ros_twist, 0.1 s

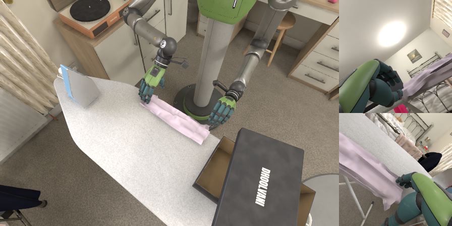R 541 -94 891, 15 -3 -99, 98 -11 16, 96, tips 15 -12 123, 21 106 124, 4 107 126, -13 107 122, -28 105 102. L 537 196 899, 91 -10 -40, -40 3 -92, 16, tips 15 -31 124, 21 -62 125, 4 -63 125, -12 -62 122, -27 -65 109. Camera 900 217 1588, -39 -25 -89, -51 86 -2

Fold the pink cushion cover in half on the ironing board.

right_twist: {linear: {x: 0.000, y: 0.000, z: -0.015}, angular: {x: 0.00, y: 0.00, z: 0.00}}
right_gripper: {position: 0.096}
right_thumb: {thumb_x: 0.000, thumb_y: 0.000, thumb_z: 0.000}
right_index: {index_x: 0.000, index_y: 0.000, index_z: 0.000}
right_middle: {middle_x: 0.000, middle_y: 0.000, middle_z: 0.000}
right_ring: {ring_x: 0.000, ring_y: 0.000, ring_z: 0.000}
right_little: {little_x: 0.000, little_y: 0.000, little_z: 0.000}
left_twist: {linear: {x: 0.000, y: 0.000, z: 0.000}, angular: {x: 0.00, y: 0.00, z: 0.00}}
left_gripper: {position: 0.017}
left_thumb: {thumb_x: 0.000, thumb_y: 0.000, thumb_z: 0.000}
left_index: {index_x: 0.000, index_y: 0.000, index_z: 0.000}
left_middle: {middle_x: 0.000, middle_y: 0.000, middle_z: 0.000}
left_ring: {ring_x: 0.000, ring_y: 0.000, ring_z: 0.000}
left_little: {little_x: 0.000, little_y: 0.000, little_z: 0.000}
